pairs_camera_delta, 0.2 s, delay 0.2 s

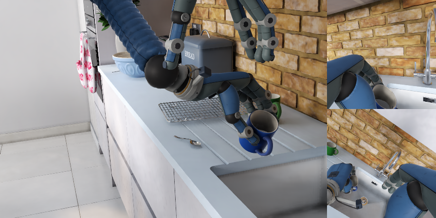R 103 -111 829, 6 96 29, 96 -13 26, 154, tips 26 -17 196, 37 167 198, 7 168 200, -22 168 194. L 257 45 1090, 60 79 14, -58 54 -61, 70, tips 26 -26 198, 36 -121 200, 7 -123 200, -22 -118 193. Camera 496, -6 -96 -29

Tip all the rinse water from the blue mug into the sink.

R: position x=+0 y=+0 z=+0 rotation rx=+0.0 ry=+0.0 rz=-0.1 thumb thumb_x=+0 thumb_y=+0 thumb_z=+0 | L: position x=+6 y=-3 z=-2 rotation rx=+14.8 ry=+5.2 rz=+6.2 grip=-15 thumb thumb_x=+3 thumb_y=-24 thumb_z=-4 index index_x=+0 index_y=+15 index_z=-2 middle middle_x=+0 middle_y=+7 middle_z=-1 ring ring_x=+0 ring_y=+2 ring_z=+0
